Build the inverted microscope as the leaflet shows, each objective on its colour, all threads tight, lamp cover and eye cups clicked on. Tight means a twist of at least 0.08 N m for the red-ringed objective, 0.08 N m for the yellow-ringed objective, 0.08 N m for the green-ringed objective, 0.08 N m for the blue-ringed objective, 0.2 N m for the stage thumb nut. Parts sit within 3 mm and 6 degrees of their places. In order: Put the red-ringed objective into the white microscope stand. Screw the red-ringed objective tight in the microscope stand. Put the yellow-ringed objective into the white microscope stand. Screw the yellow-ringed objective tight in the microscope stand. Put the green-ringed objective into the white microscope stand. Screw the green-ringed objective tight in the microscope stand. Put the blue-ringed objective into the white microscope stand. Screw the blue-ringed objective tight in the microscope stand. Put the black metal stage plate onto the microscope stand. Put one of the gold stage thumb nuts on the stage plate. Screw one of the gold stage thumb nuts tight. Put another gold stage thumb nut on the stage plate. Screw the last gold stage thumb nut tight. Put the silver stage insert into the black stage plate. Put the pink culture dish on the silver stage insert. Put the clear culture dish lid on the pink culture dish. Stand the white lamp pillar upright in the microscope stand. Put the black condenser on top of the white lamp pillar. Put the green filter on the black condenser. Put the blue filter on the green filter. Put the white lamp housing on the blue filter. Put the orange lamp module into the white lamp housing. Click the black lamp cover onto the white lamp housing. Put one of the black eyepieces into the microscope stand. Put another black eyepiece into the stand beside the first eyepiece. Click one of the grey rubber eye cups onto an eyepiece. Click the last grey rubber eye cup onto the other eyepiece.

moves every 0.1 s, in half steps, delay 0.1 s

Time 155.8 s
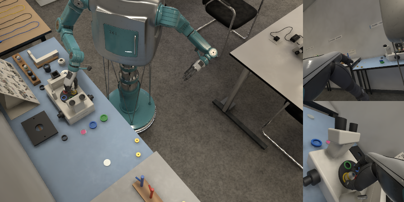C557 R403837480500600500447500415017t515525625i516571625m506544574e383790568 L577829513432567471521556580096t515512623i521394624m504394625e564778575

Ri500496500
Rt500505500i500496500
Rt500502500i500496500
Rt500499500i500496500
Rt500502499i500499499
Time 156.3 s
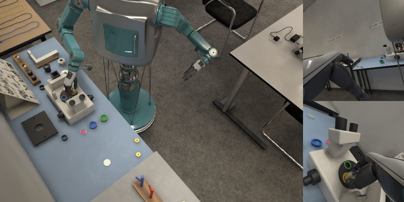C557 R403837480500600500447500415011t515528625i516565626m506544574e383790568 L577829513432567471521556580096t515512623i521394624m504394625e564778575

Rt501511497i501492498m500500499
Rt502521494i502484495m500500497
Rt502525491i503479492
Ri503479492m500500497
Rm500500497
Ri503479492m500500497
R499500497500502500500m500500497
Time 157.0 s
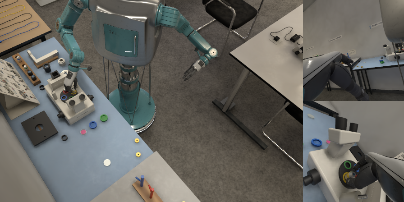C557 R403837481500600500447500415007t515531624i516564625m506544570e383790568 L577829513432567471521556580096t515512623i521394624m504394625e564778575

R499500497500510500500m500500497
R499500497500520500500
R498500499500524500500m500500497
R498500499500526500500
R498500499500526500500t505524491m500500497
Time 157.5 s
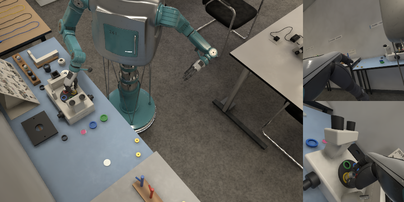C557 R403837480501600500436500423007t513531624i517564625m506544566e389793567 L577829513432567471521556580096t515512623i521394624m504394625e564778575

R498500499500524500500
R498500499502516501500
Rt508523492m500501499
hold
hold
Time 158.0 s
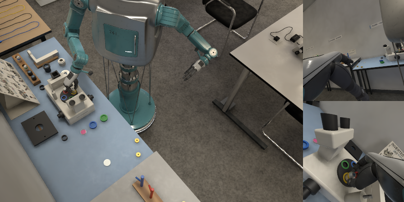C557 R403837480501600500426501433008t512531624i517563625m506545563e393796565 L577829513432567471521556580096t515512623i521394624m504394625e564778575

R500500500500512500500
R500500500500522500500e519510487
R500500500500518500500t508524491
hold
hold
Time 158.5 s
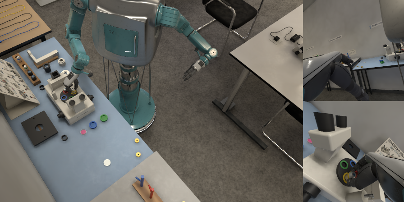C557 R403837480501600500419501441008t513531624i517563625m506545563e396797563 L577830513432567471521556580096t515512623i521394624m504394625e564778575

Rt507518494i501485495
Rt502506499i500495499
Rt500499500i500501500
Rt500499500i500501500
Rt500498500i500502500
Ri500502500
R500500500t501494500i500505500m500499502
Rt502494500i499506500m500499506
Rt502495500i498504500m500498507
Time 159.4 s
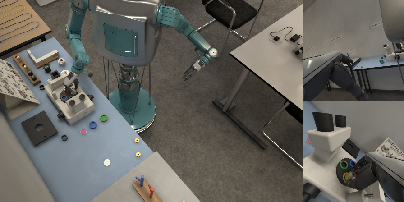C557 R403837480501600500419501441017t513525624i517570625m506544565e396797563 L577829513432567471521556580096t515512623i521394624m504394625e564778575

Rt502498500i498501500m500499507
Ri499499500m500500506
Rm500500502
Rm500500502
Rm500501502
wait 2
R498486499
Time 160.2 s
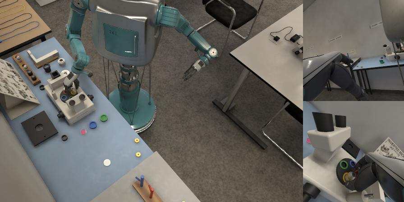C557 R403837480501600500419501441019t515523624i515571625m506544574e396797563 L577829513432567471521556580096t515512623i521394624m504394625e564778575

R497470501
R497464501
R494464500
R477460500
R453454501
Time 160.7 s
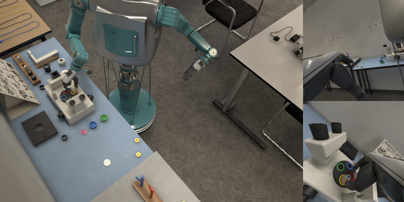C557 R401829480501600500419501441019t515523624i515571625m506544574e394796562 L577829513432567471521556580096t515512623i521394624m504394625e564778575

R427452504500502500500
R409454511e442468516
R401462519500502500500e438460527
R399470525
R400478531500502500500
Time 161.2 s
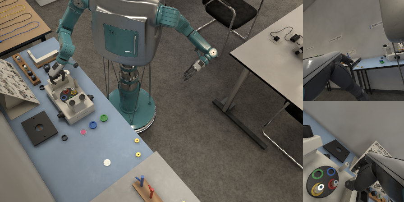C557 R380817483501600500419501442019t515523624i515571625m506544574e380788568 L577829513432567471521556580096t515512623i521394624m504394625e564778575

R404486539499504502500
R408498547
R410510554500502500500
R416520560500504500500
R424528567
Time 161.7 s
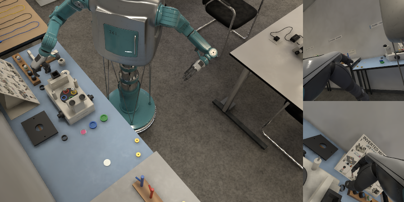C557 R355816495501600500417501444019t515523624i515571625m506544574e375778584 L577829513432567471521556580096t515512623i521394624m504394625e564778575

R427534570
R429536571501502503500e513472555
R429538571501504503500e514474547
R429536571
R429536571500504500500
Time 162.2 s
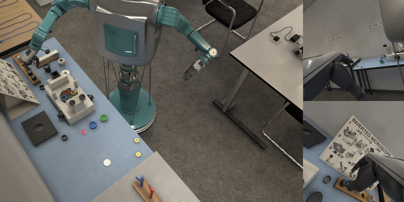C557 R336826514501600500416501446019t515523624i515571625m506544574e378770598 L577829513432567471520556580096t515512623i521394624m504394625e564778574

R427536570
R427536566
R431534559
R445532543
R459528526
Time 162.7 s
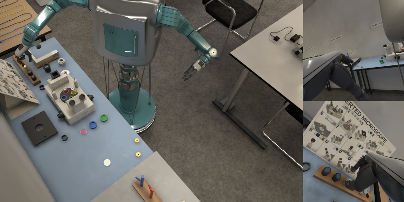C557 R317835531501600500415501447019t515523624i515571625m506544574e377766602 L577829513432567471521556580096t515512623i521394624m504394625e564778574

R478516514
hold
R500500500
hold
hold
hold
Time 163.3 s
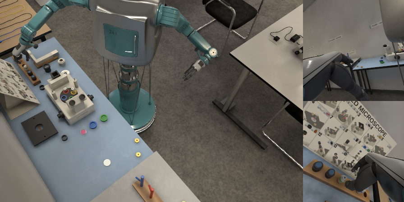C557 R313838534501600500415500447019t515523624i515571625m506544574e376766601 L577829513432567471521556580096t515512623i521394624m504394625e564778574

hold
R499518497t501496500i500505500
R496538494
R496542494t500496500i500504500
R498538495t500498500
R501532496
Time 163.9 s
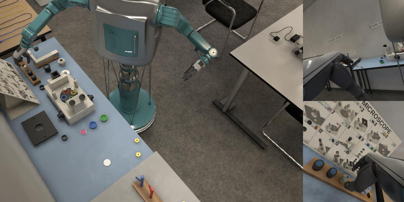C557 R312845533501600500415501447026t515519624i515575625m506544574e376770597 L577829513432567471521556580096t515512623i521394624m504394625e564778574

R503528499
R503524499
R500518500
R500510500
hold
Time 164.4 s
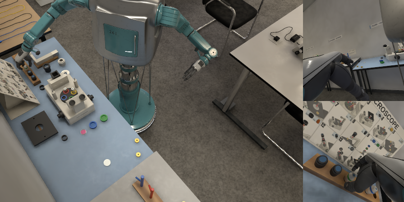C557 R313851532501600500415501447026t515518624i515575625m506544574e377773595 L577829513432567471521556580096t515512623i521394624m504394625e564778574

hold
hold
R497498501t500505500i500495500
hold
R497500501t500505500
Rt500505500i500495500
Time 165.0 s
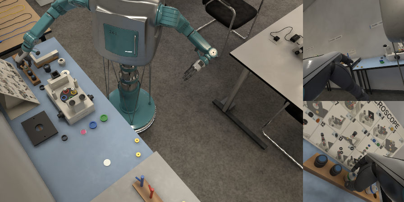C557 R312851532500600500415500447019t515523624i515571625m506544574e377772595 L577829513432567471521556580096t515512623i521394624m504394625e564778574

Rt500504500
Rt500504500i500495500
Rt500504500i500495500
Rt500504500i500495500
Rt500504500i500495500
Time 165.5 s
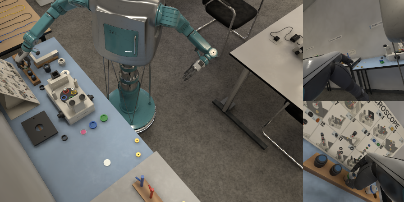C557 R312851532500600500415500447011t515528625i516565626m506544574e377772595 L577829513432567471521556580096t515512623i521394624m504394625e564778574

Rt500501500i500499500
Rt500506498i500494498m500499499
Rt501512496i502488496m500500497
Rt501516495i502485495
Rm500500497
Ri502485495m500500497
Rm500500497
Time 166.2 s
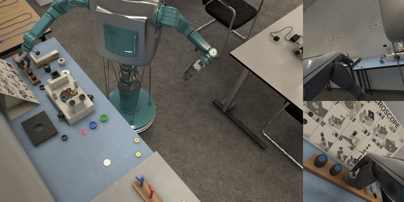C557 R312851532500600500415500447008t515530624i515563625m506544571e377772595 L577829513432567471521556580096t515512623i521394624m504394625e564778574

Rm500500497
R500496500m500500497
R500480500e492486510
R500462500m500500497e492476518
R506444500500498500500
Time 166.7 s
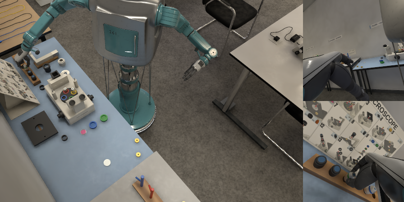C557 R312847532500600500415500447008t515530624i515563625m506544566e376770596 L577829513432567471521556580096t515512623i521394624m504394625e564778575

R515430499500494500500m500500497
R536420489500492500500
R555416474500490500500
R569424458500488500500
R574436445501488498500
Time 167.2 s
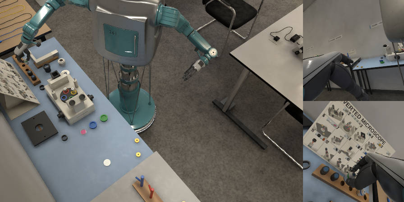C557 R321829529500600500419500442008t515530624i515563625m506544564e377763604 L577829513432567471521556580096t515512623i521394624m504394625e564778575

R576448437501488498500e490496492
R580452434500488500500e484500484
R583458431500488500500e479504476
R583462429501486498500
R583468429501486498500
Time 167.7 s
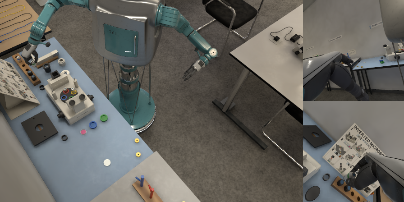C557 R344815510500600500427500432008t515530624i515563625m506544564e373763599 L577829513432567471521556580096t515512623i521394624m504394625e564778575

R586476428498486499500
R588482427498486499500
R590488429501488498500
R588494429501488498500
R587500430500488500500
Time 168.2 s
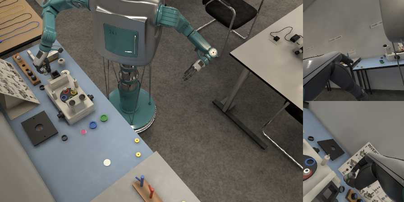C557 R368811491500600501435500424008t515530624i515563625m506544564e365769581 L577829513432567471521556580096t515512623i521394624m504394625e564778575

R587510430498488499500
R588518429499486497500
R588530433501486498500
R586542441500488500500
R579558453498492499500
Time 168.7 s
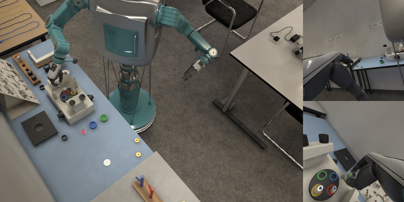C557 R391817473500600501444501417008t515530624i515563625m506544564e375785559 L577829513432568471521556581096t515512623i521394624m504394625e564778575

R569568464498494499500
R548566478
R529552491
R513530500
hold
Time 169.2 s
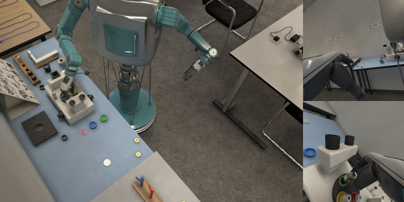C557 R402832468500600500446500416008t515530624i515563625m506544564e384792555 L577829513432567471521556580096t515512623i521394624m504394625e564778575

hold
hold
R500500500
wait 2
R500502500
R497506501
R497508501
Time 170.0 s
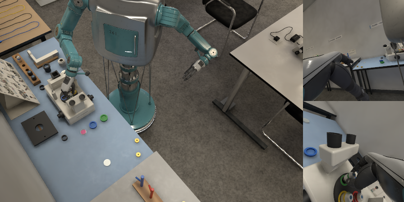C557 R402833468500600500446500416008t515530624i515563625m506544564e384792555 L577829513432567471521556580096t515512623i521394624m504394625e564778575

R497508501
R499508502
R499506502
R500506500
R500506500
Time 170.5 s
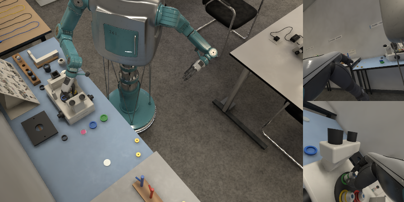C557 R402835468500600500446500416008t515530624i515563625m506544564e385792556 L577829513432567471521556580096t515512623i521394624m504394625e564778575

hold
R500500500
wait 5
Rt500504499i500497499m500500501
Rt500496500i500504500m500500502
Rt499495500i501505500m500500503
Rt494497500i506503500m500500503
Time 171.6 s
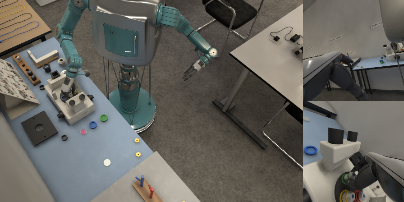C557 R402835468500600500446500416013t515527624i515566625m506544565e385792556 L577829513432567471521556580096t515512623i521394624m504394625e564778575

Rt488501500i511499500m500500503
Rt486506500i514494500
Rt490508500i510492500m500500502
Rt497508500i504492500
Rt503509500i497492499
